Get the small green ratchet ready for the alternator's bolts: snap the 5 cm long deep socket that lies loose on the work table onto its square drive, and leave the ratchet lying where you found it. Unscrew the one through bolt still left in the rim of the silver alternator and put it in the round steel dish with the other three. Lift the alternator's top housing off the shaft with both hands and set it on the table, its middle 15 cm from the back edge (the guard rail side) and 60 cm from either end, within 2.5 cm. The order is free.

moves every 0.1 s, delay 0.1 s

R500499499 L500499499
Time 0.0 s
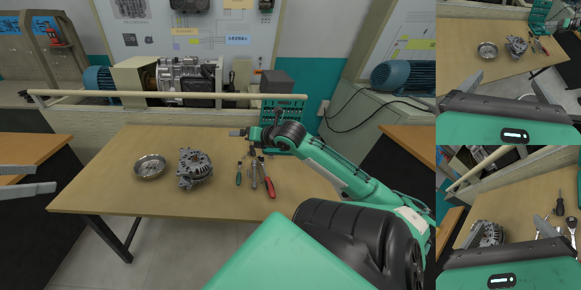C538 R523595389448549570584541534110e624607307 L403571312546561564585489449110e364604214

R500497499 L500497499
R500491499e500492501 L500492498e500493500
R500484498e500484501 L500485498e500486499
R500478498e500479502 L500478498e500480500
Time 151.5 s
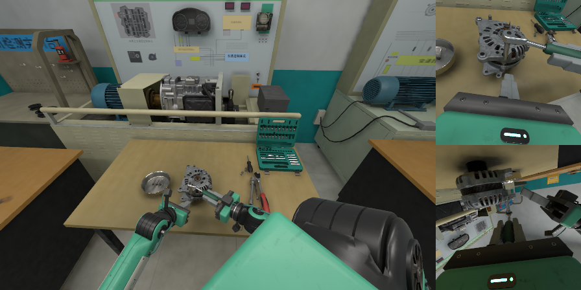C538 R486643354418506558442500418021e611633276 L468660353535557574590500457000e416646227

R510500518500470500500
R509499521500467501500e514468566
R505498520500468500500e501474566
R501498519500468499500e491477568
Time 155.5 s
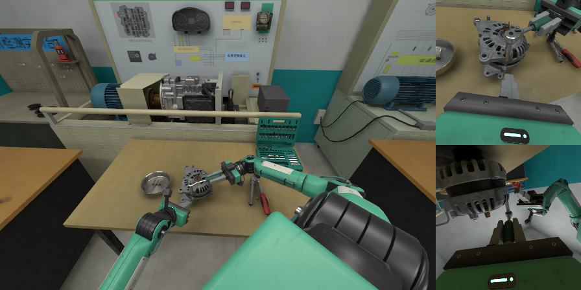C538 R487643374411505455545500411021e601616330 L468660352535557574590500457000e416646226

R486499512500471500500e420523529
R494499500500492500500e471515503
R505499487500517500500e536506472
R514499479501530500500e571491461
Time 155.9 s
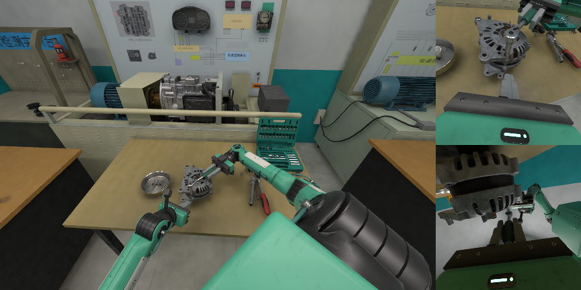C538 R485643376420505440560500420021e584626334 L469660352535557574590499457000e417646225

R513498478501531500500e572476465
R508498478500530500500e562470468
R506499477499531500500e550479460
R504499476500532500500
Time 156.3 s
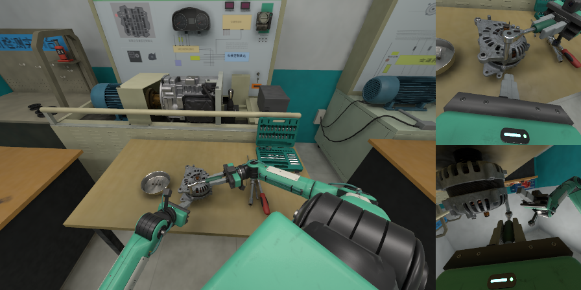C538 R488643370403506478522500403021e606617323 L468660352535557574590500457000e416646226

R502499474501532500500
R499499475501532500500
R496499476500532500500 L500499499
R493499477500533500500
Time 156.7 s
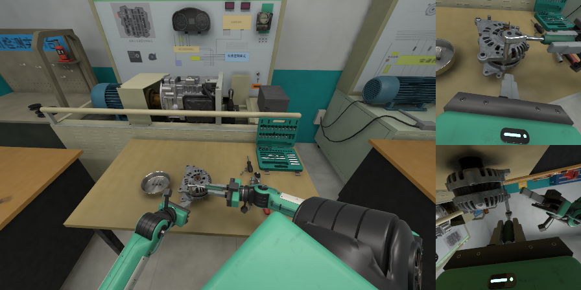C538 R488643360404505527473500404021e617621298 L468660353535557574590500457000e416646226

R491499479500532500500
R497499492500512500500
R505499508500485500500
R510500519500470500500
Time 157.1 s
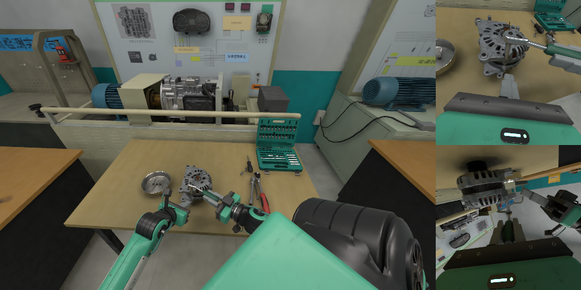C537 R487643356415505553447500415021e610634274 L468660353535557574590500457000e416646228

R509499522500467500500e516465572
R505498521500468499500
R501498520500469498500 L499498497
R498498520500469499500
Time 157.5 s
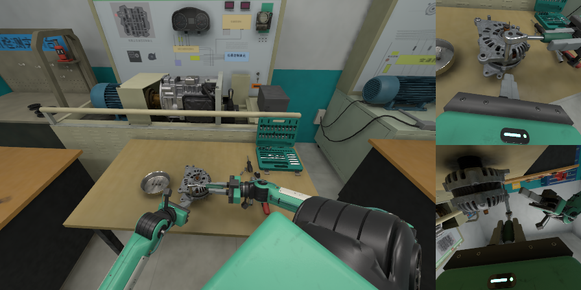C538 R489643364400505505495500400021e617619303 L468660353535557574590500457000e416646226

R497498520499468500500e463501555
R494498519500468499500e449518543
R491498517500469499500e437527536
R489499515500470500500e428527534
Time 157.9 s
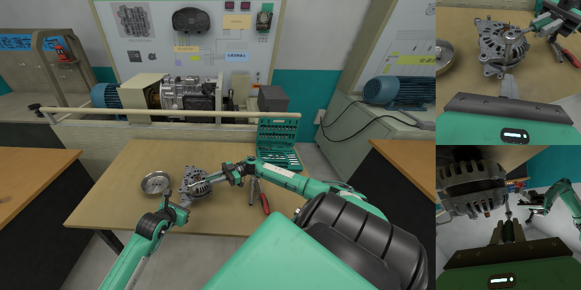C538 R487643373410505457543500410021e602619326 L468660352535557574591500457000e416646226

R486499513500470500500e422516537
Re457502524
R501499492500507500500
R511499482500525500500e558498465
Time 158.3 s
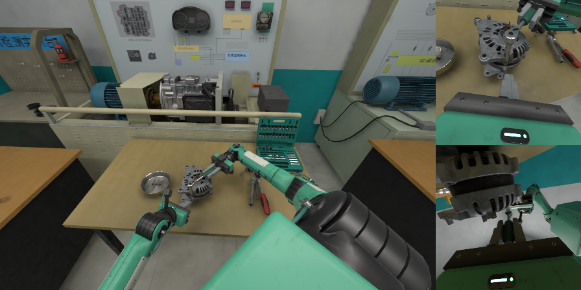C538 R484643378427505432568500427021e576625340 L469660352535557574591499457000e417646225

R514499478501530500500e567488460 L502497497
R511499479501529500500e562480463
R507500478500529500500e553478464
R504500477499531500500e543488455 L498500500
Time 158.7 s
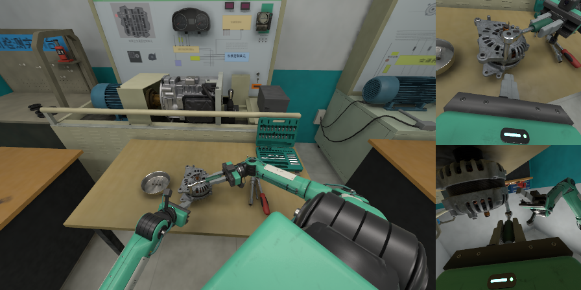C538 R488643371404505471529501404021e602620325 L468660352535557574590500457000e416646226

R502499476500532499500e530502444
R500499475500532499500e519513438
R498499476500532499500
R495500477501532500500
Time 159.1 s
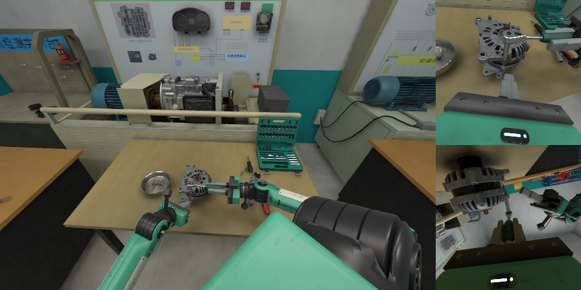C538 R488643361402505520480500402021e616620301 L468660353535557574590500457000e416646226

R492500478501532500500
R493499483500526500500
R500499498500501500500
R508499513500478500500
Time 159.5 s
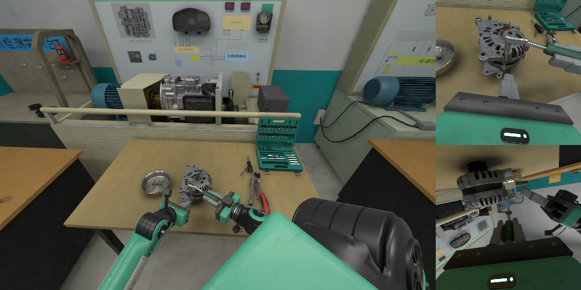C538 R486643354418505557443500418021e610634274 L468660353535557574590500457000e416646227

R510499521499468500500
R507499522499467500500
R503498521500468499500e496477567
R500498520500468499500
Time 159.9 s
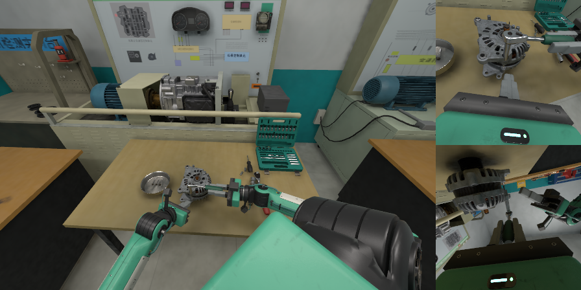C538 R489643364400504506494500400021e616619305 L468660353535557574590500457000e416646226

R498498520500468499500 L500499498
R496498520500469499500e459507551
R493499518500470499500e444523539
R490499516500469500500e432528536
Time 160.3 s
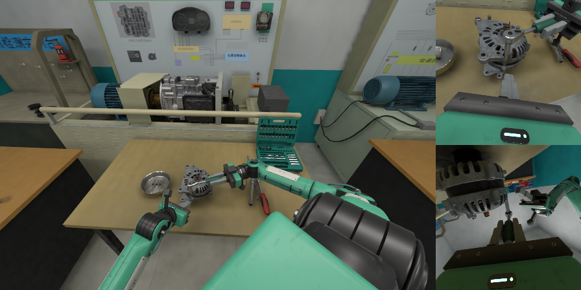C538 R487643373409505459541500409021e599621327 L468660352535557574591500457000e416646226

R487499514500469500500e424521537
R486499511500472500500e428509536
R495498499500494500500e487495513
R506499486500519500500e552484484 L500498498
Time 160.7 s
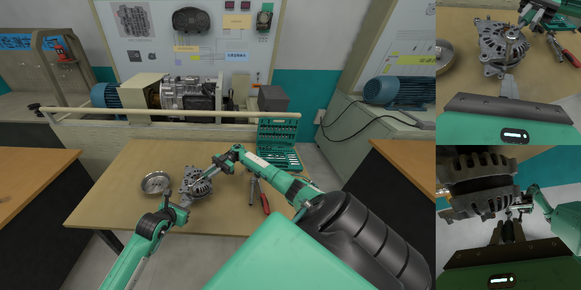C538 R484643378427505432568500426021e578625339 L469660352535557574591499458000e417646225

R514499478501530500500e577474470
R512499478501530499500e569466472
R506500479500529500500e556469473
R504500479499528500500
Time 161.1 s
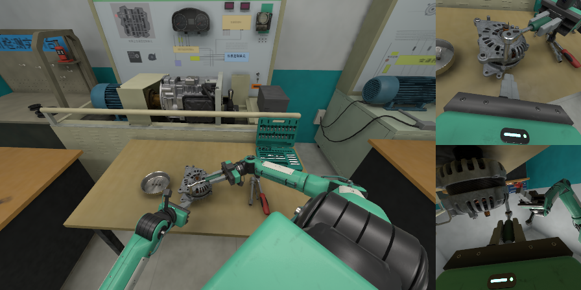C538 R487643372406505467533501406021e602615330 L468660352535557574591500457000e415646226

R503500478500529500500
R502500476500531500500
R499500476500532499500
R497500476500532499500
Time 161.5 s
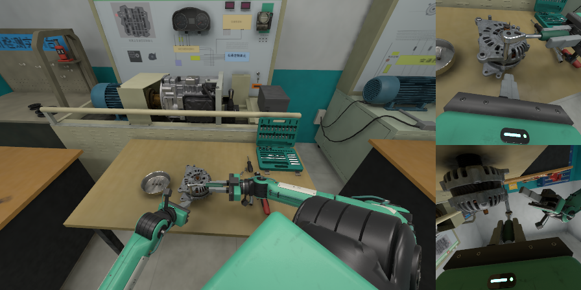C538 R488643362402505519481500402021e618617302 L468660353535557574590500457000e416646227

R494500477500531499500 L499500499
R491500479500531500500
R492499484500525500500
R496498492500512500500
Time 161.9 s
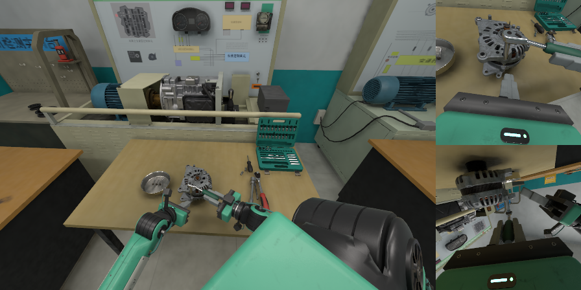C538 R486643354418505557443500418021e611632276 L468660353535557574590500457000e416646227

R500499498
hold
L501498499
hold
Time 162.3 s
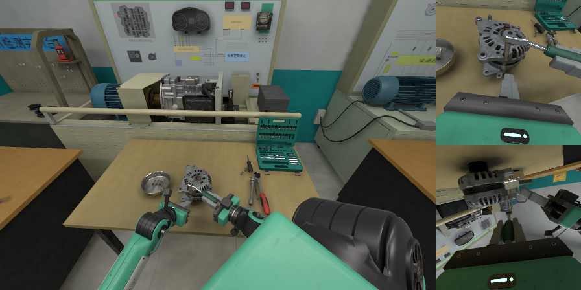C538 R486643353421505561439499421021e606636267 L468660353535557574590500457000e416646226

R502499502500495499500
R507499510500483500500
R510499517500472500500e536457575
R509499520500468500500e525455580
